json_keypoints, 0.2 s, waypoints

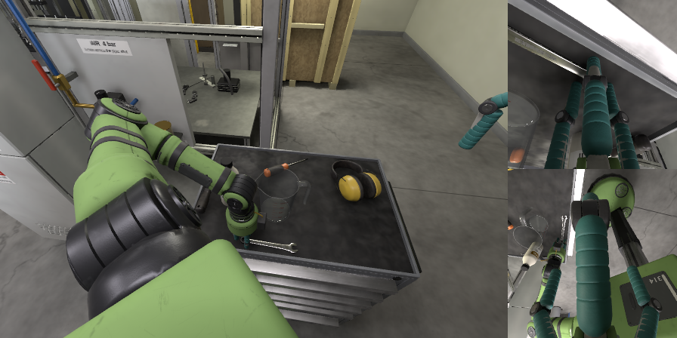R 413 16 471, 0 0 -100, 0 -100 0, 102. L 256 325 15, 0 0 -100, -97 -23 0, 33. Camera 98 64 644, 41 55 -73, 80 -60 0
{"right": {"points": [413.1, 16.4, 591.2, 413.1, 77.4, 471.2, 413.1, -44.6, 471.2]}, "left": {"points": [255.8, 325.3, 134.6, 230.3, 318.9, 14.6, 281.8, 331.1, 14.7]}}

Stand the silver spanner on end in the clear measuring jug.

{"right": {"points": [413.1, 16.4, 591.2, 413.1, 77.4, 471.2, 413.2, -44.6, 471.2]}, "left": {"points": [255.7, 325.3, 126.6, 230.3, 318.9, 6.5, 281.8, 331.1, 6.6]}}
